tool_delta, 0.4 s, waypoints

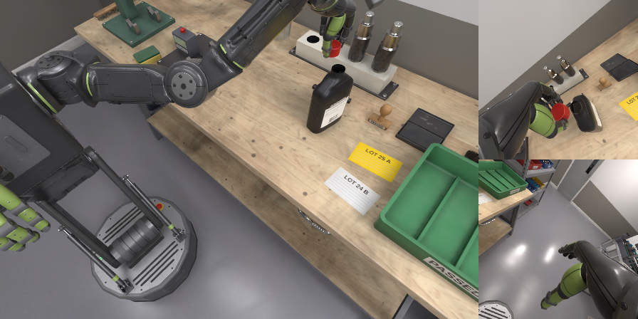R -334 320 148, 0 100 0, 72 0 -70, 96, tips 15 -12 123, 21 106 124, 4 106 125, -13 107 122, -28 104 102. L 184 408 552, -1 100 -2, -66 -2 -75, 31, tips 16 -24 124, 22 -70 125, 4 -70 126, -12 -63 122, -27 -65 109. Camera 834, -7 85 53, 100 9 0

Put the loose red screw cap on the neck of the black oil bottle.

R500499500500500500500 L526485503501501500485t503470490i498518495m501512496r500499500l500500500
